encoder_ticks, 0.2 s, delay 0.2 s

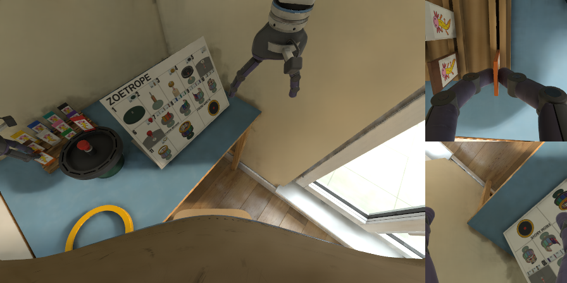R joints 124 9 -103 88 -84 32 78, 392 -118 1043, 0 0 -100, 0 100 0, 126, tips 0 -74 146, 0 74 147. L joints 100 82 -117 79 -62 9 142, 336 599 823, 17 -7 -98, -59 -80 -4, 0, tips 0 8 146, 0 -7 146. Torso joints 476. Base. Camera 90 3 1328, 50 0 -86, 0 -100 0
3462,2147,882,3053,1091,2417,2932,126,0,-74,146,0,74,147,3182,2976,718,2941,1344,2151,3664,0,0,8,146,0,-7,146,476,0,0,2048

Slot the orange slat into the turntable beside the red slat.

3461,2148,881,3053,1091,2416,2932,126,0,-74,146,0,74,147,3297,2976,803,2971,1138,2135,3625,0,0,-4,141,0,10,138,476,0,0,2048
